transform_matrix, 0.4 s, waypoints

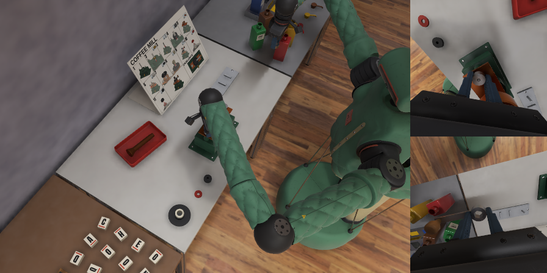R 509 -303 242, 0 0 -100, 38 93 0, 33. L 740 135 140, 0 0 -100, 40 -91 0, 26. Camera 691 897 1384, 4 -51 -86, -99 -15 4
right matrix: -0.927 0.375 0.000 0.509 0.375 0.927 0.001 -0.303 0.001 0.001 -1.000 0.242; gripper: 0.033
left matrix: 0.914 0.405 0.000 0.740 0.405 -0.914 0.000 0.135 0.000 0.000 -1.000 0.140; gripper: 0.026

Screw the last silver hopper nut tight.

right matrix: -0.927 0.375 0.000 0.508 0.375 0.927 0.000 -0.303 0.000 0.000 -1.000 0.242; gripper: 0.000
left matrix: 0.918 0.397 0.000 0.741 0.397 -0.918 0.001 0.134 0.000 -0.001 -1.000 0.141; gripper: 0.040
